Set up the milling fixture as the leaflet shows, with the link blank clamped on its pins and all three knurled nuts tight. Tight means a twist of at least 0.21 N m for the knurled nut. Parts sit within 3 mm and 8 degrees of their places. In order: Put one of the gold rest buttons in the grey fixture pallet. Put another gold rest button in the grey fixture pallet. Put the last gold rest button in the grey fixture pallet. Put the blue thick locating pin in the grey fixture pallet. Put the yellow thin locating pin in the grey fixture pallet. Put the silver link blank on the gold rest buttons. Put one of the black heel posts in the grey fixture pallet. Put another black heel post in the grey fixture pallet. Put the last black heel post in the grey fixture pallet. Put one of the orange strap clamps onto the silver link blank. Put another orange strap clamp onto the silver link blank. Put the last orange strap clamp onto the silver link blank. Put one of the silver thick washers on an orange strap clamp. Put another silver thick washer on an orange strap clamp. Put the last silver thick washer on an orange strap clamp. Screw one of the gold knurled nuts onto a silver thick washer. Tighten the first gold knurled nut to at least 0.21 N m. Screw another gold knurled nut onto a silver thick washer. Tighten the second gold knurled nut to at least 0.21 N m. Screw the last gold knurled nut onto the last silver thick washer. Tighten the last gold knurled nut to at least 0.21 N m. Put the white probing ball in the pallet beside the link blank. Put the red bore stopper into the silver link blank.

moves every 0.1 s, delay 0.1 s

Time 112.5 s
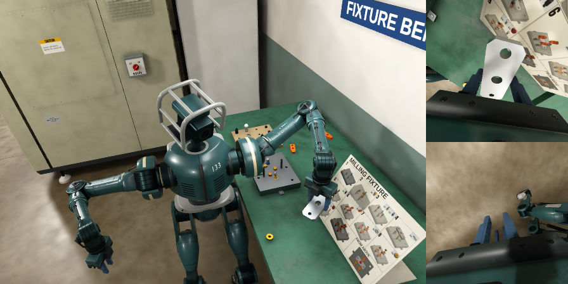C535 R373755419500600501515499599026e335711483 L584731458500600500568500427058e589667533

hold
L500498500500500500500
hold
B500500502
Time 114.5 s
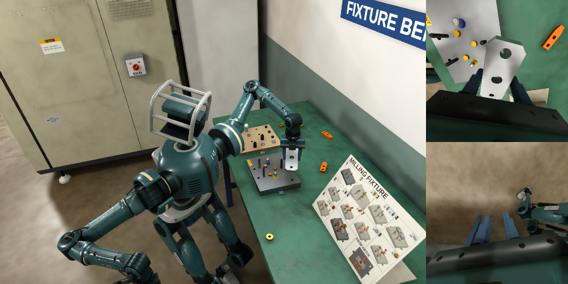C535 R427755383499600501452499588026e357711414 L573734541500600500598500481058e536667601

B493490570
B493490566
B494492557
B495493550
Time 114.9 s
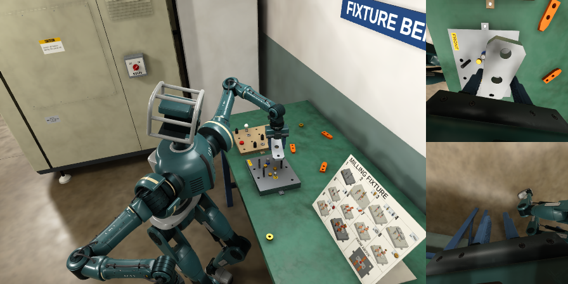C535 R447755379499600500436499577026e373711396 L558734564500600500600500501058e509667616

B496494541
B497495531
B498497521
B499499510
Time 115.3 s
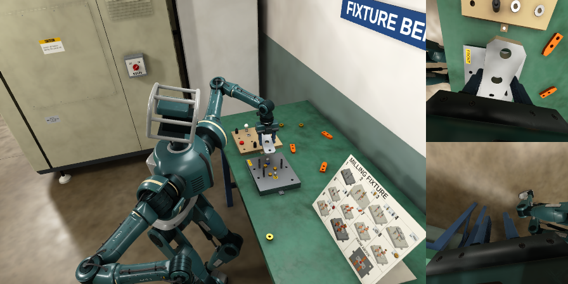C535 R459755379499600500428499569026e385711386 L549734575500600500599500512058e492667621

B500500506
B502501510
B504501521
B506502532
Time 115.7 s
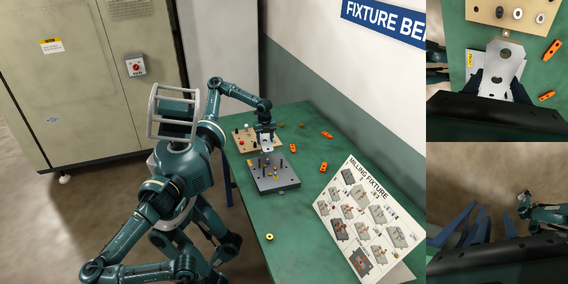C535 R463755380499600500426499567026e388711384 L547734578500600500599500515058e489667623

B508503542
B510504551
B511504558
B512504566
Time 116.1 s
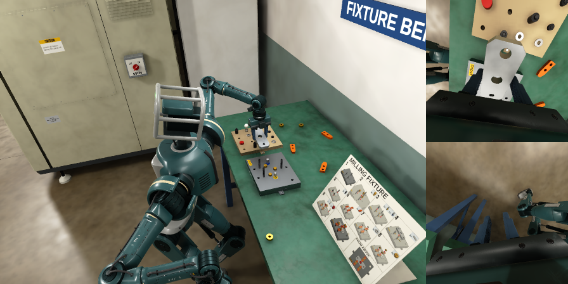C535 R483755383499600500418499557026e405711379 L541734590500600500596500528058e479667627

B514505572
B515506577
B516506581
B515506582
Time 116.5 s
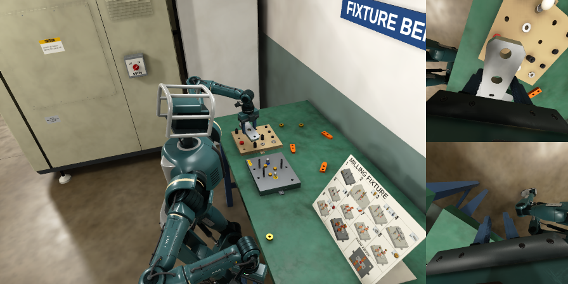C535 R514755394499600500408499538026e438711374 L527734609500600500588500547058e459667632

B516506584
B516507585
B516507583
B515506579
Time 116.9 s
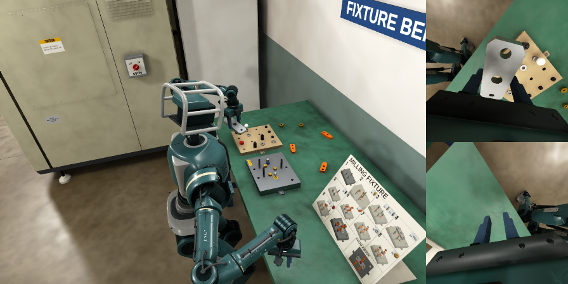C535 R546755415499600500401499515026e477711376 L506734626500600500574500567058e435667632

B514505575
B513505569
B512505563
B510504556
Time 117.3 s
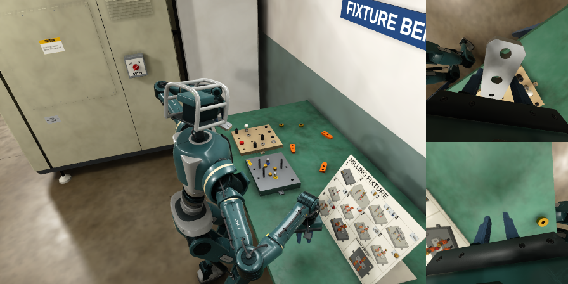C535 R569755438499600499400499494026e510711387 L485734637500600500558500581058e414667627

B508503546
B507502538
B506502528
B504501518
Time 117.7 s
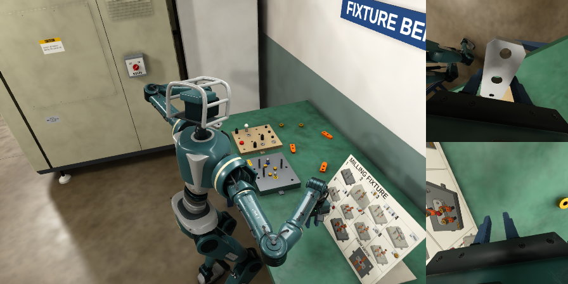C535 R580755455499600499402499481026e531711398 L472734641500600500547500588058e401667622

hold
hold
hold
hold
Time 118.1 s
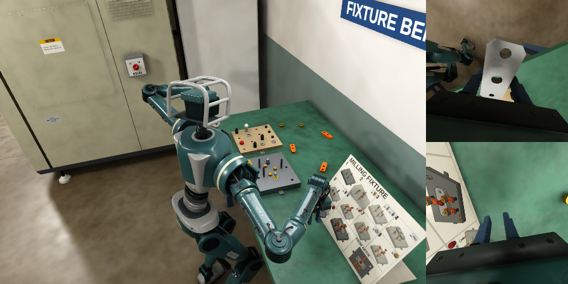C535 R581755458499600499402499479026e535711400 L469734642500600500545500589058e398667620

hold
Le498506502
Le496517506
Le494525508
Le496527509
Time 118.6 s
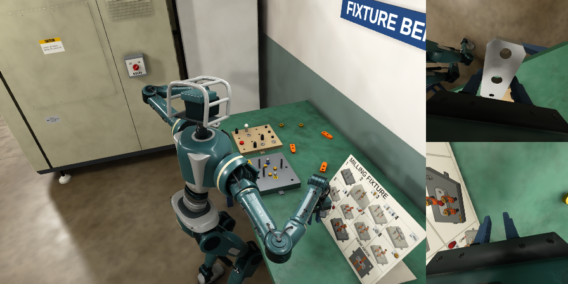C535 R581755458499600499402499479026e535711400 L470734642500600500545500589058e398671621

Le497526508
Le500524508
Le498522506
Le500520506
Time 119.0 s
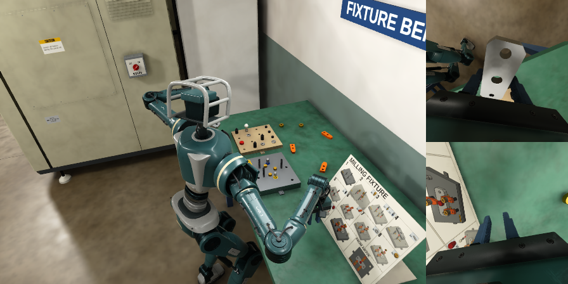C535 R581755458499600499402499479026e535711400 L469734642500600500545500589058e396681625

Le501517505
Le502516505
Le501516504
Le501516504
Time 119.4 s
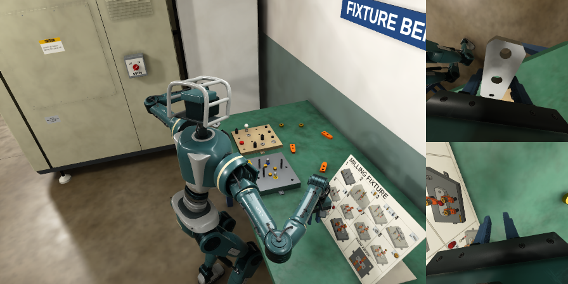C535 R581755458499600499402499479026e535711400 L469734642500600500545500589058e396689627

L501499499
L508499491500502500500e506508507
L517500481499505499500e511507511
L528500471499508498500e520508518
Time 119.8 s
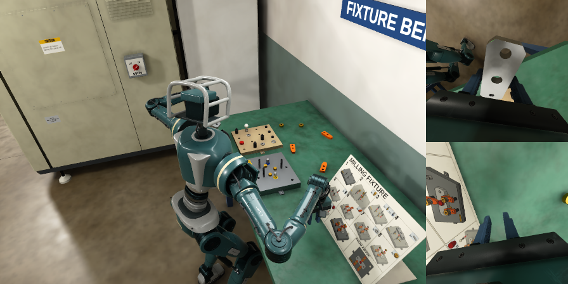C535 R581755458499600499402499479026e535711400 L470734641500600500546500589058e398693629

L535501464498510497500
L539502460498511497500
L540503459498512497500
L541502459497512497500
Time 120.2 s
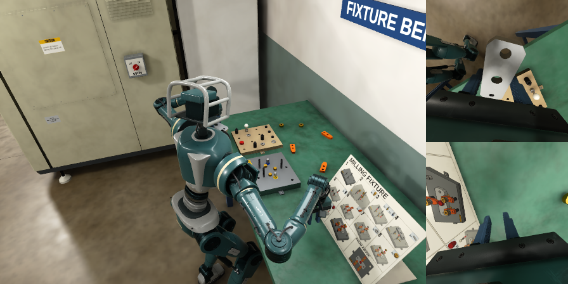C535 R581755458499600499402499479026e535711400 L484735627503600498557500582058e409697637

L541501458497512497500
L540500457497512498500e562506519
L541500456497512498500
L541500457497512497500
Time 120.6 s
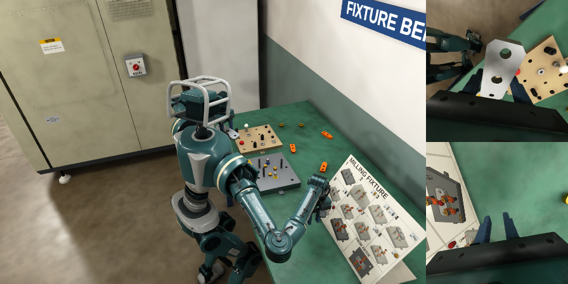C535 R581755458499600499402499479026e535711400 L500736609506600494571501571058e433700646

L541501457497512497500e562496503
Re500502500 L540501457497512497500e557476497
L540500456497512498500e556470492
L540500457497511498500e555480488
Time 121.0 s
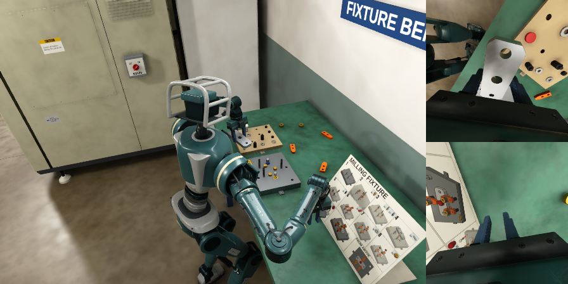C535 R581755458499600499402499479026e535711400 L517737590507599488582501557058e459698647

L541501458496511497500e555494483
L542502458496512497500e554501479
L541502457496512498500e552502475
L541501456496512498500e549502472
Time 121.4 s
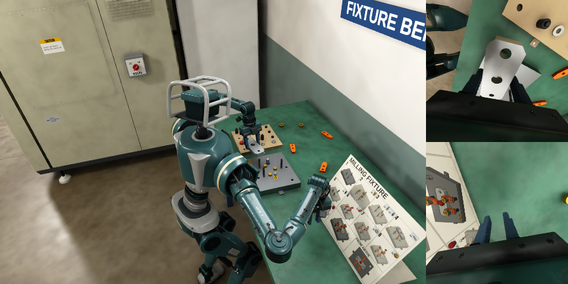C535 R581755458499600499402499479026e535711400 L533738572507598483590501543058e483693640

L539501458496512498500e544503470
L533509465497511498500
L527518472497510499500
L517522483497507499500
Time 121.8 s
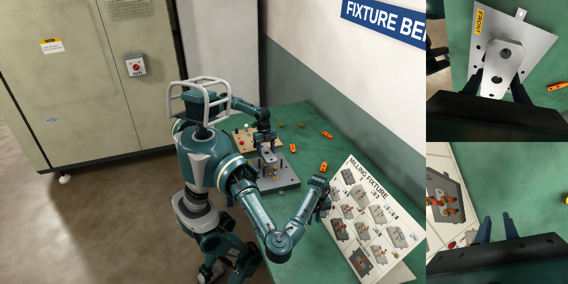C535 R581755458499600499402499479026e535711400 L548740555505597477596501527058e501695627

L508521494
L501513501499501499500
hold
hold
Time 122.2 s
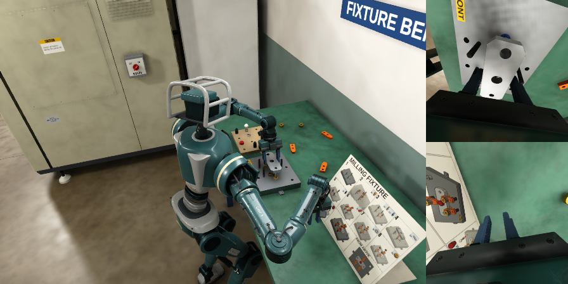C535 R581755458499600499402499479026e535711400 L552748550504597475598501520058e505700624

hold
L500501501
L500503501
L499506501
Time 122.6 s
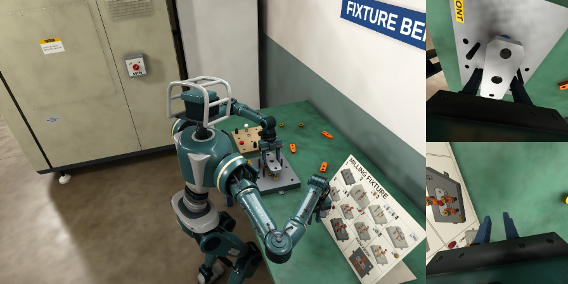C535 R581755458499600499402499479026e535711400 L552749550504597474598501520058e505701624

L499507501
L499505500
L500501500
hold
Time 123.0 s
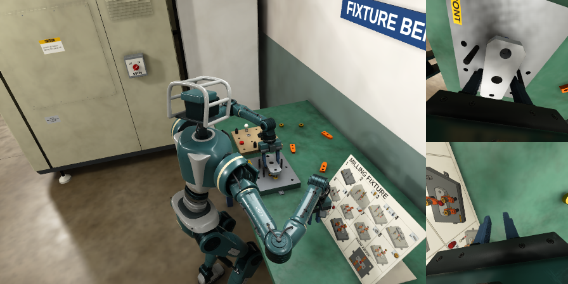C535 R581755458499600499402499479026e535711400 L552752550504597474598501520058e504702624

L500499500
hold
L501497499
L501496498500501500500
L501498498
L500502499
L500503500
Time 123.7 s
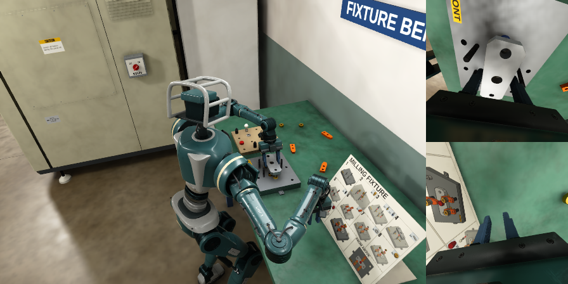C535 R581755458499600499402499479026e535711400 L552751550504597474598501519058e505702624

hold
hold
L500495501498499500500
L500491502497499499500
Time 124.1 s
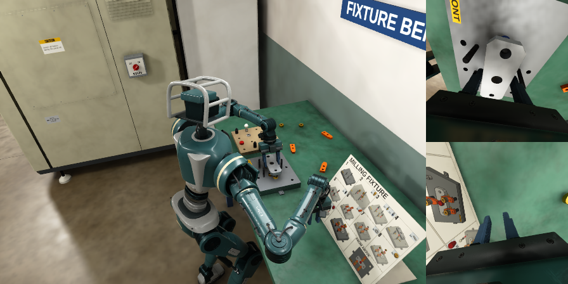C535 R581755458499600499402499479026e535711400 L552752550504597475598501519058e505702624

L499495501
L499501500
L500503500
hold
